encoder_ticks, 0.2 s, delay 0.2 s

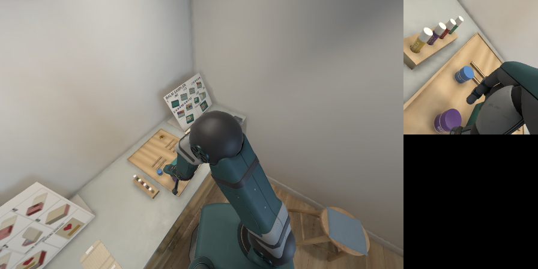R joints -59 33 133 -23 -10, 286 390 74, 9 -4 -99, 40 92 0, 25, tips 15 19 124, 15 75 126, 6 44 74. Torso joints 689. Base. Head 9 51. Camera 15 185 815, 62 10 -78, 16 -99 0
1379,2420,3563,1786,1935,25,15,19,124,15,75,126,6,44,74,689,0,0,2048,2152,2628

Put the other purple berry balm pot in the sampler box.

1380,2453,3556,1759,1934,26,15,19,124,15,74,125,6,44,73,689,0,0,2048,2152,2628
